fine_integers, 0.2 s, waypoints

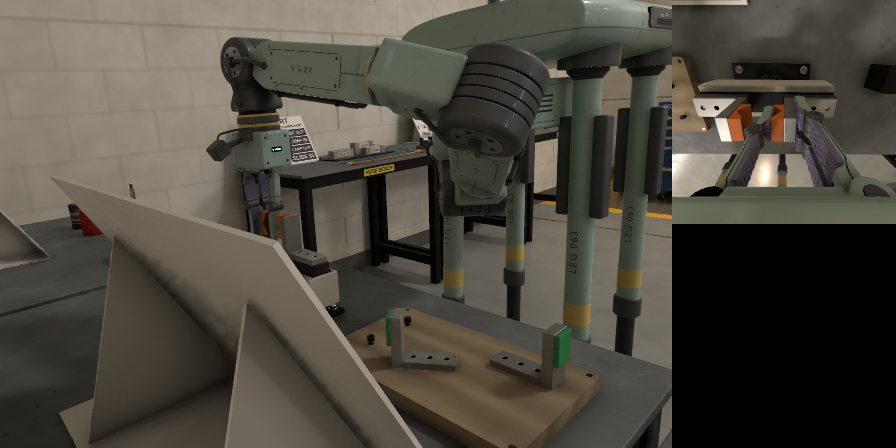R 570 -129 138, 0 0 -100, 4 -100 0, 23. Base. Camera 934 523 315, -59 -77 -24, -78 62 -7
56991,-12854,13800,31398,620,-27,2322,0,0,0

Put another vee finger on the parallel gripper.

57006,-12864,13876,31393,620,-28,3441,-37,42,1
